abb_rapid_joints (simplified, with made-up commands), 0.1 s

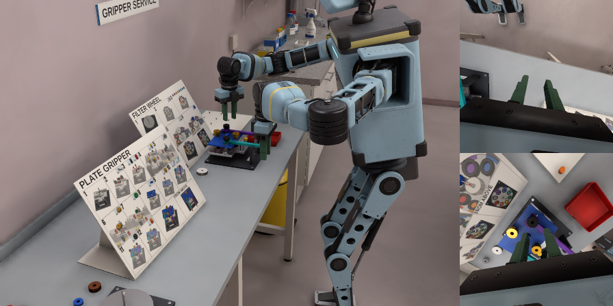R joints 78 21 -65 86 66 -103 108, 505 -104 149, 0 0 -100, -77 -64 -1, 30. L joints 94 63 -88 128 -96 88 51, 352 272 173, 0 0 -100, 25 97 0, 33. Torso joints 498. Base. Camera 336 1596 828, 9 -89 -44, -100 -9 -1
T_ROB_R: MoveAbsJ [78.0,20.9,-65.1,86.3,65.7,-102.7,108.1], v10, fine, tool0;
T_ROB_R: g_MoveTo 30.2;
T_ROB_L: MoveAbsJ [94.3,63.5,-88.5,128.2,-96.4,87.9,50.6], v10, fine, tool0;
T_ROB_L: g_MoveTo 32.9;
Set_torso [498.1];
Set_base [0.0,0.0,0.0];

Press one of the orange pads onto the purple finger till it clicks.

T_ROB_R: MoveAbsJ [76.1,28.5,-64.0,89.9,66.9,-101.6,104.2], v400, fine, tool0;
T_ROB_L: MoveAbsJ [94.2,63.4,-88.5,128.2,-96.4,88.0,50.6], v10, fine, tool0;
